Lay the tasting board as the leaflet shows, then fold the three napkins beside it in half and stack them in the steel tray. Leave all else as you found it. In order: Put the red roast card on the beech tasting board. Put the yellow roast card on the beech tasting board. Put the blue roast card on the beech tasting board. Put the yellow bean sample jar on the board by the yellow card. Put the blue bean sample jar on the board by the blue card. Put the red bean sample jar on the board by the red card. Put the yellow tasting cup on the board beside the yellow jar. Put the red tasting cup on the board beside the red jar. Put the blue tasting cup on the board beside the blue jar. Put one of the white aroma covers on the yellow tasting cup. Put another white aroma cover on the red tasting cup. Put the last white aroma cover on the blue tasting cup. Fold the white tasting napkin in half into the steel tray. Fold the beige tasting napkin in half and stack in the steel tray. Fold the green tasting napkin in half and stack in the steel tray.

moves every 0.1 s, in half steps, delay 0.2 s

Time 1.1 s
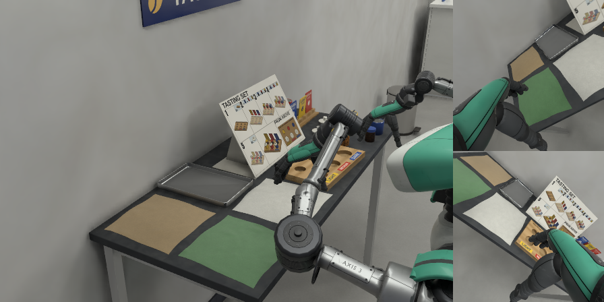C525 R614656603501600500413501549096t515488623i521606624m504606625r487607622l472604602e707630554 L546655537500600500587500450096t515512623i521394624m504394625r487393622l472396602e533647458

hold
R502492499e503504505 L502492499
R504476498501500502500e507504517 L504476498501500502500e508480498
R505458497e510490522 L505456497e513464495
R505446497e506476524 L505444497e519458497
R503444496e500470525 L504440498e520462503
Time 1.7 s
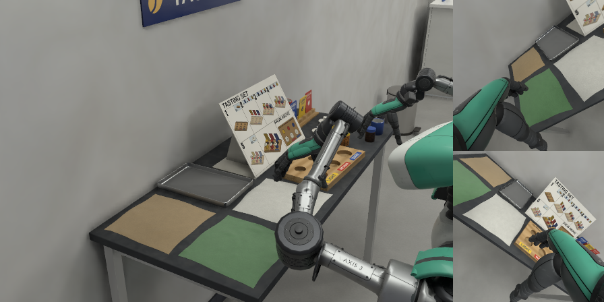C525 R614652603500600500413500549096t515488623i521606624m504606625r487607622l472604602e708631556 L546651537500600500587500450096t515512623i521394624m504394625r487393622l472396602e533645458

R497452499e500470521 L500454500e517470502
R496462502e501468515 L496464502e515472499
R496466502e502466512 L496466500e514474497
R498466501e502466512 L497466499e515474499
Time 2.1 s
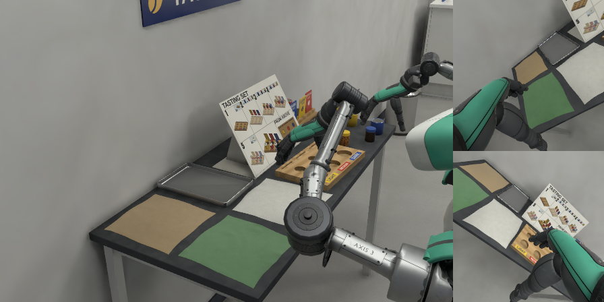C525 R614641603500600500413500549096t515488623i521606624m504606625r487607622l472604602e709625560 L547640537499600500587501450096t515512623i521394624m504394625r487393622l472396602e537636458

R498474501e503464510 L498476501e513476495
R498490501499500498500 L496492502499500498500
hold
hold
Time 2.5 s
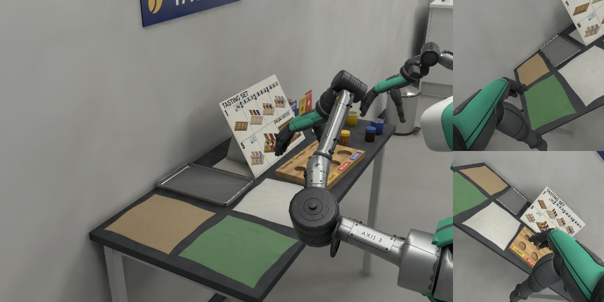C525 R614635603500600500413500549096t515488623i521606624m504606625r487607622l472604602e709618563 L546634537500600500587500450096t515512623i521394624m504394625r487393622l472396602e540631458

L498496501
R500496500
hold
B500498500
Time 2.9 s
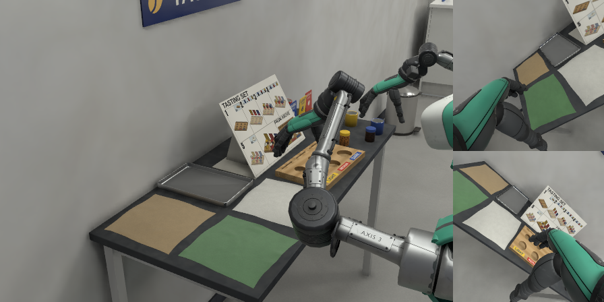C525 R613636603501600500413501549096t515488623i521606624m504606625r487607622l472604602e709617563 L545635537501600499587499450096t515512623i521394624m504394625r487393622l472396602e541631457

B500494501
L501500502 B500490503
B501486504
B501481505
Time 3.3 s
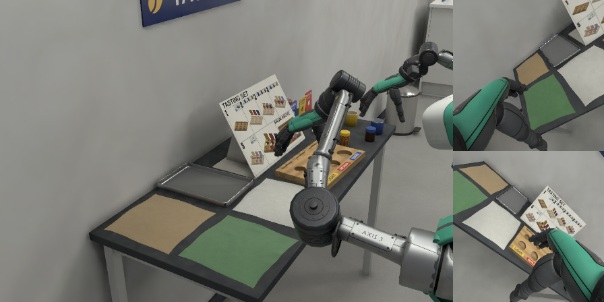C525 R614636604501600500413501549096t515488623i521606624m504606625r487607622l472604602e709617564 L546635538500600500587499451096t515512623i521394624m504394625r487393622l472396602e541631458

B501477506
B501474507
B502470508
B502465509
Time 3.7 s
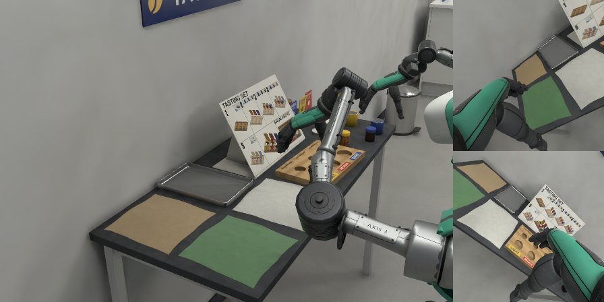C525 R615636611501600500412501548096t515488623i521606624m504606625r487607622l472604602e711617572 L549635544500600500588499452096t515512623i521394624m504394625r487393622l472396602e545631463

B502462509
B502459510
B502455511
B503452513
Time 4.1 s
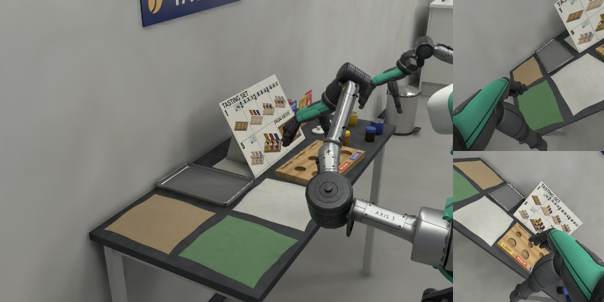C525 R618636624501600500411501545096t515488623i521606624m504606625r487607622l472604602e714617586 L553635555500600500589499454096t515512623i521394624m504394625r487393622l472396602e551631473

B503450513
B503447514
B503444514
B503443515
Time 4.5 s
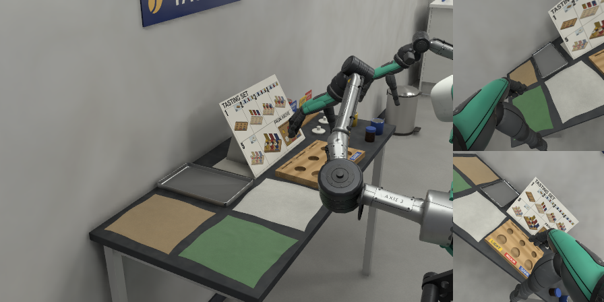C525 R621636641501600500409501542096t515488623i521606624m504606625r487607622l472604602e718617606 L559635570500600500590499457096t515512623i521394624m504394625r487393622l472396602e559631488

B503441515
B504439515
B504438515
B504438516
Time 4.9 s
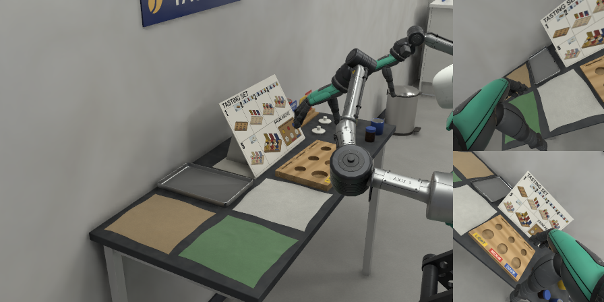C525 R624636662501600500408501538096t515488623i521606624m504606625r487607622l472604602e723617631 L565635588500600500592500461096t515512623i521394624m504394625r487393622l472396602e568631506

B504437517
B504436517
B503436516
B503437516
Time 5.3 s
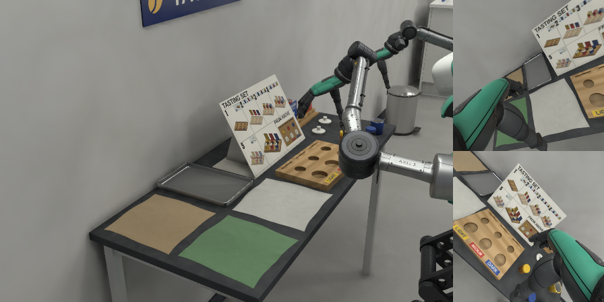C525 R625636684501600500406501534096t515488623i521606624m504606625r487607622l472604602e726617658 L570635608500600500594499466096t515512623i521394624m504394625r487393622l472396602e577631526

B504437516
B504438516
B503439516
B503440515
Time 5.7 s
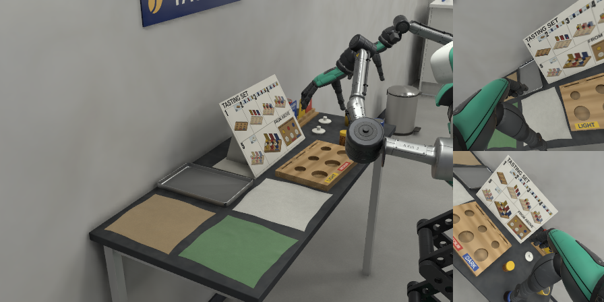C525 R627636707501600500404501529096t515488623i521606624m504606625r487607622l472604602e728617686 L575635628500600500595500470096t515512623i521394624m504394625r487393622l472396602e586631547

B503442515
B503444514
B503446514
B503449513
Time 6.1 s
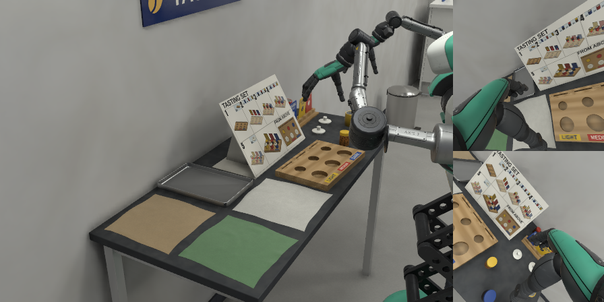C525 R627636729501600500403501525096t515488623i521606624m504606625r487607622l472604602e729617712 L578635648500600500597500475096t515512623i521394624m504394625r487393622l472396602e593631567

B503452512
B503454511
B502457511
B502461510
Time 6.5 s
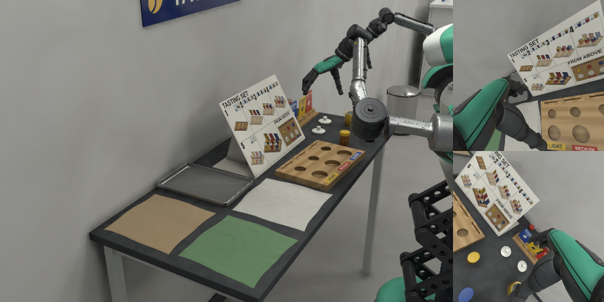C525 R626636747501600500402501521096t515488623i521606624m504606625r487607622l472604602e728617734 L580635664500600500598499478096t515512623i521394624m504394625r487393622l472396602e598631584

B502465509
B502468508
B501472508
B501476507
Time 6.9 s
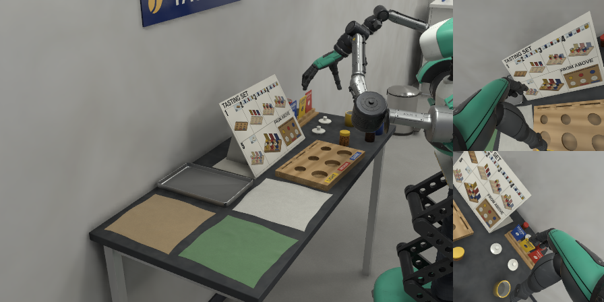C525 R625636761501600500402501519096t515488623i521606624m504606625r487607622l472604602e727617752 L582635677500600500598499481096t515512623i521394624m504394625r487393622l472396602e602631598

B501480505
B501484504
B501489503
B500493502
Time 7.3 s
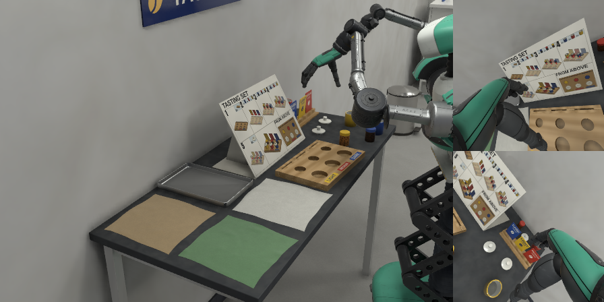C525 R624636769501600500401501517096t515488623i521606624m504606625r487607622l472604602e727617763 L582635684500600500598499483096t515512623i521394624m504394625r487393622l472396602e604631606

hold
hold
hold
hold
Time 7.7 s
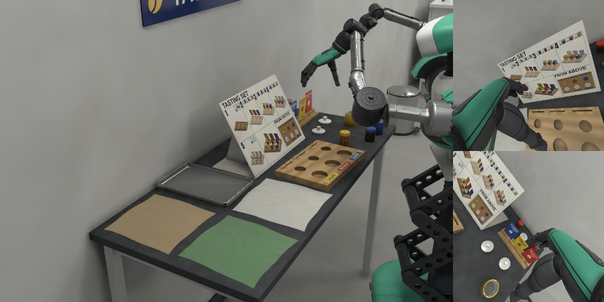C525 R623636771501600500401501516096t515488623i521606624m504606625r487607622l472604602e726617766 L582635686500600500599499483096t515512623i521394624m504394625r487393622l472396602e605631609

hold
hold
hold
hold
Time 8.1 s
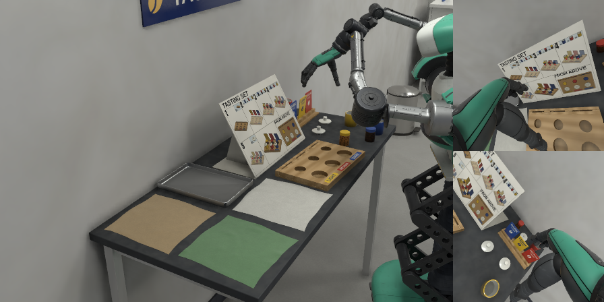C525 R623636771501600500401501516096t515488623i521606624m504606625r487607622l472604602e726617766 L582635686501600500599499483096t515512623i521394624m504394625r487393622l472396602e605631609

hold
Rr500499500
Ri501500500m501500500r500480501l501492504
Ri502500500m502500500r501448487l503463506
Rr502437457l507439486
Ri502500500r502457447l507445457
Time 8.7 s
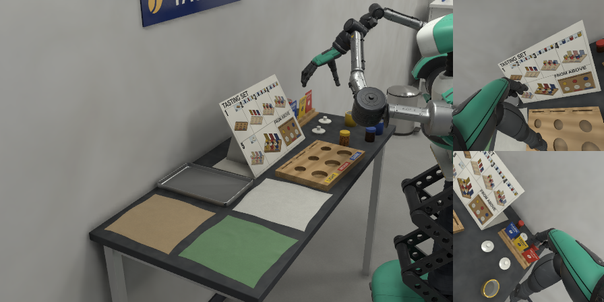C525 R623636771501600500401501516096t515488623i522605624m504606625r487595623l472600605e726617766 L582635686501600500599499483096t515512623i521394624m504394625r487393622l472396602e605631609

Rr502485460l504473453
Rr501498486l501496471
Rr500500498l500500493
R500500500t500502501i500494501m500497500r500500497l500500497
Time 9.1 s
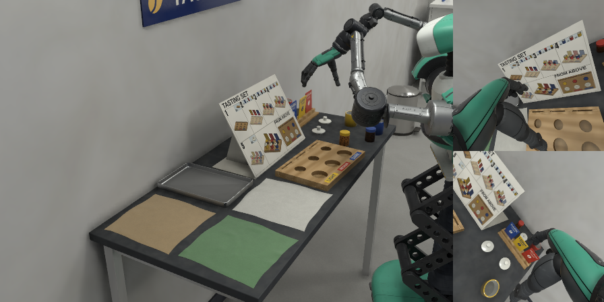C525 R623636771501600500401501516096t515488623i524605624m506606625r490540570l479538565e726617766 L582635686500600500599499483096t515512623i521394624m504394625r487393622l472396602e605631609

R499502503t500508501i500489501m500492500l500500498 L498502492500502500500
R497506506500502500500t500511501i500486501m500488500 L494504485500506500500e496496475
R491510509t500512501i500488500m500488500 L489506474500512500500e493492454
R488512511500504500500t500512500i500489500m500488500 L483506464500516500500e494490438
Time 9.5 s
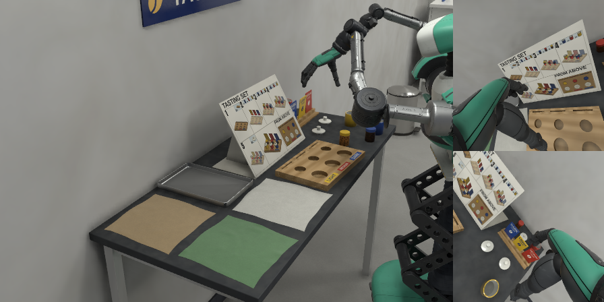C525 R623636771501600500401501516091t515493624i524597626m506601625r490540567l479539560e726617766 L582635685500600500598499482096t515512623i521394624m504394625r487393622l472396602e605631608

R484516517500506500500t500512500i500489500m500488500 L479512452500522500500e495492423
R482518521500508500500t500512500i500489500m501488500 L476516443500526500500e499494410
R481522524500508500500t500512500i500489500m501488500 L475520436500530500500e503512408
R480522527501508502500t500511500i500489500m500488500 L475518436502532499500e507522419
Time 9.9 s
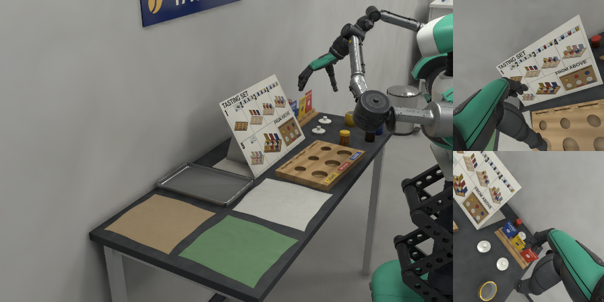C525 R620639775501600499402501520061t515508624i524582626m506585625r490540566l479539560e725618767 L578637677500600499595500469096t515512623i521394624m504394625r487393622l472396602e603629596

R478526527500508500500t500510500i500494500m500489500 L473518437502532499500
R477526528502508499500t500508500i500496500m500495500 L474516439500532500500
R475530525502508499500t500503500m500497500 L473518437500532500500
R474528523501508502500t500499500 L475518436499532498500
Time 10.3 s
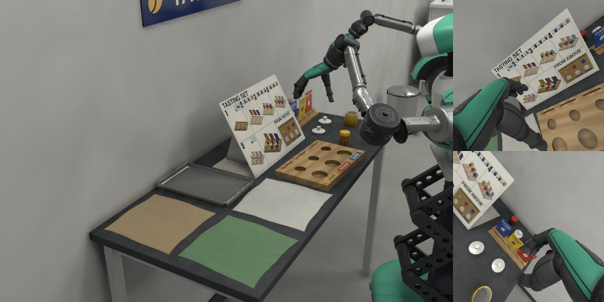C525 R616644780501600499403501526036t515521625i524571626m506571625r490540566l479539560e722618769 L573641664500600500586500448096t515512623i521394624m504394625r487393622l472396602e605633579

R475528525501508502500t500504499i500497499m500496499r500500499l500500499 L474520435499532498500
R477526526501508502500t500502500i500499500m500499500l500501500 L471522434500532500500
R480526527500508500500 L468522433500532500500
R479526525500508500500i500501500l500500501 L468520431500532500500
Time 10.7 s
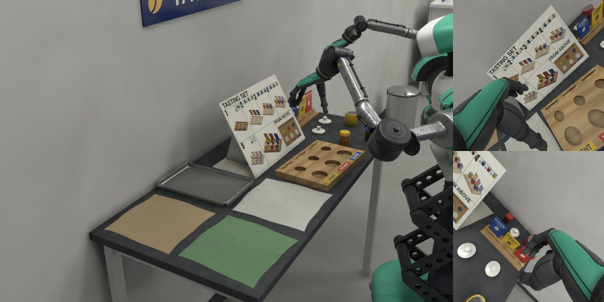C525 R611650786501600500405501531030t515524624i524568625m506568625r490540566l479539559e717620771 L567645650500600499571499430096t515512623i521394624m504394625r487393622l472396602e608639566

R478528527500508500500m500501500 L468516433500532500500
R478526527502508499500 L469516435500532500500
R477526526503508501500 L468518436500532500500
R477526524501508502500 L468522436500532500500
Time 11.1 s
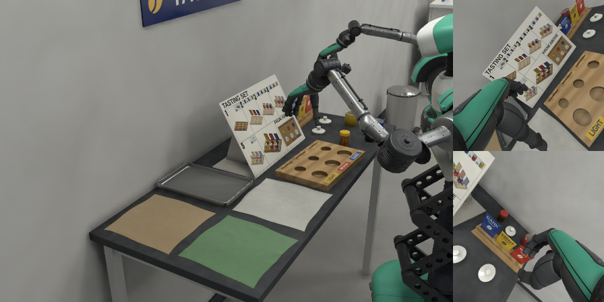C525 R606656791501600499407501536030t515524625i524569625m506569625r490540566l478539560e712623773 L561649636500600500553500415096t515512623i521394624m504394625r487393622l472396602e613644557

R477524526500508500500 L469522435500532500500
R478524527500508500500 L472522431500532500500
R478526527500508500500 L470520432500532500500e501496497
R477528528501508502500 L468520436500534500500e494490506
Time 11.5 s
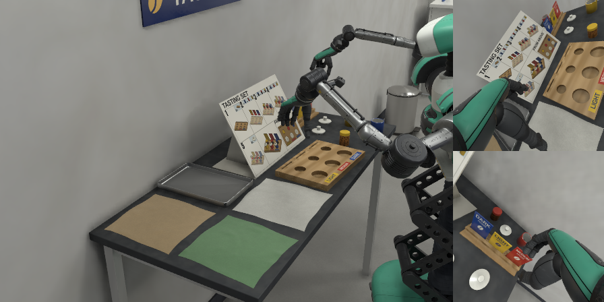C525 R601662797501600499409501542030t515524625i524569625m506569625r490540566l478539560e707628775 L554654623500600500532500405096t515512623i521394624m504394625r487393622l472396602e616646554

R477526528503508501500 L467516438498534501500
R477526528502508499500 L468516440498532501500
R477524526500508500500 L471516441498530501500
R480522522500508500500 L474516443500528500500
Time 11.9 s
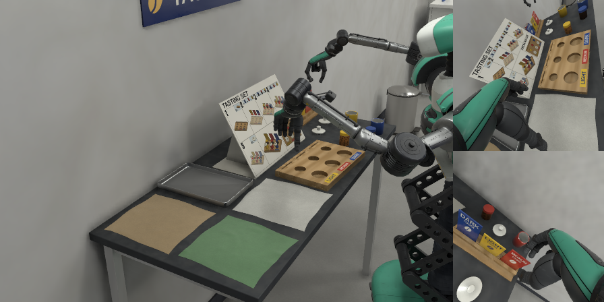C525 R597667803501600500412501547030t515524625i524569625m506569625r490540566l478539560e701633776 L547658609500600500508500400096t515512623i521394624m504394625r487393622l472396602e615645555

R484518517501506502500 L481514451500524500500
R487514514501504502500 L485512463498520501500
R491512509500504500500 L488508473498514501500
R493506508 L491504482498508501500
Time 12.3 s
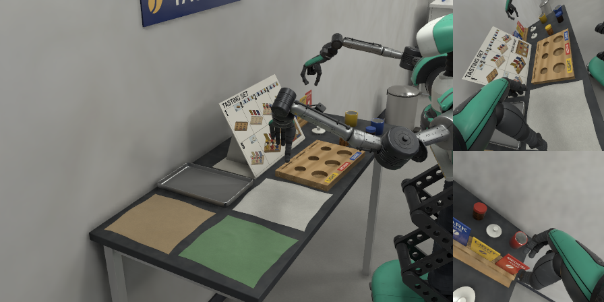C525 R592672807500600499414501551030t515524625i524569625m506569625r490540566l478539560e696639776 L542661598500600501489501401096t515512623i521394624m504394625r487393622l472396602e612642559

R496502505 L495502491
L498500496
L501498497500500500500
hold
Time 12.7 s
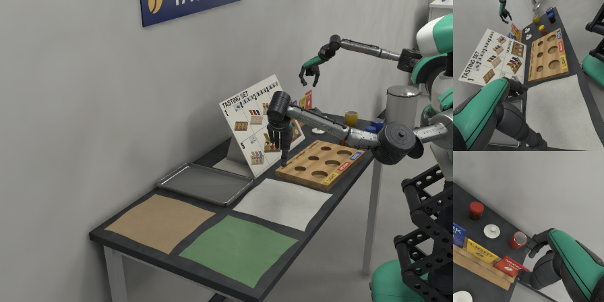C525 R591673808501600499415501552030t515524625i524569625m506569625r490540566l478539560e693641776 L540662595500600500483500401096t515512623i521394624m504394625r487393622l472396602e610640562

hold
R499508498
R501516497 L500500500
R502526499
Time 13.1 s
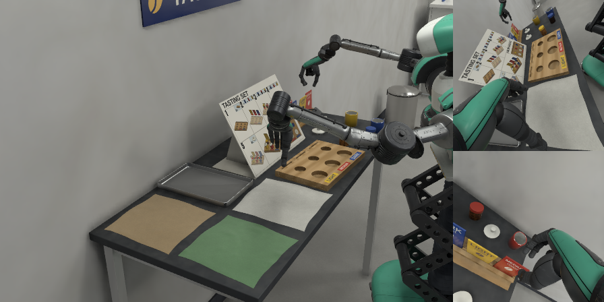C525 R591673808501600499415501552030t515524625i524569625m506569625r490540566l478539560e693641776 L540662595500600500483500401096t515512623i521394624m504394625r487393622l472396602e610640562

R501532502503500501500
R499536503
R499538503
R500530500
